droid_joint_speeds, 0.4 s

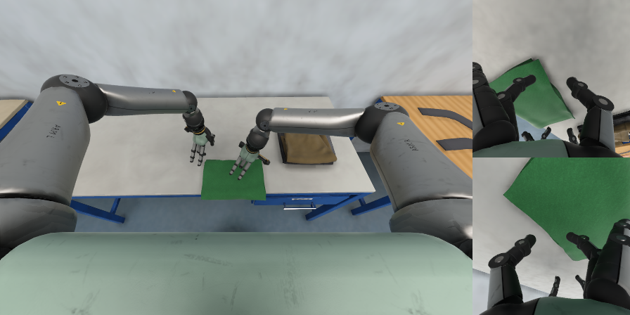R joints 77 24 -103 94 -60 -20 7, 528 -47 889, 17 14 -98, -85 53 -7, 50, tips 0 -35 145, 23 99 132, 0 33 147, -23 101 131. L joints 89 22 -122 75 -52 9 -66, 600 149 886, 2 -11 -99, 85 -52 8, 51, tips 0 35 145, 23 -103 129, 0 -33 146, -23 -99 132. Torso joints 853. Base. Head 0 58. Camera 125 0 1564, 53 0 -85, 0 -100 0

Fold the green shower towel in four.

[-0.14, -0.22, 0.09, 0.18, -0.23, -0.39, 0.98, 0.60, 0.000, 0.000, 0.000, 0.000, 0.000, 0.000, 0.000, 0.000, 0.000, 0.000, 0.000, 0.000, 0.09, -0.03, -0.15, 0.17, 0.04, -0.07, -0.43, 0.60, 0.000, 0.000, 0.000, 0.000, 0.000, 0.000, 0.000, 0.000, 0.000, 0.000, 0.000, 0.000, 0.000, 0.000, 0.000, 0.000, 0.00, 0.00]
